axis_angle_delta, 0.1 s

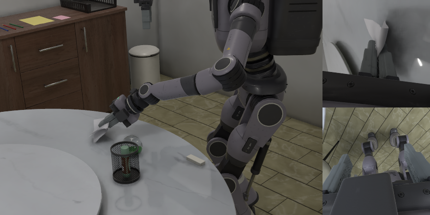R 402 29 308, 0 0 -100, 0 -100 0, 94. L 544 374 39, 80 -10 -59, -59 7 -81, 7. Camera 272 1851 762, 4 -91 -41, -100 -3 -4

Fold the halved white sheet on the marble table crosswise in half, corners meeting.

right position: 0.0 0.0 0.0
left position: 0.1 -0.1 0.4; rotation: 0.23 0.97 0.01 0.7; gripper: 4.7
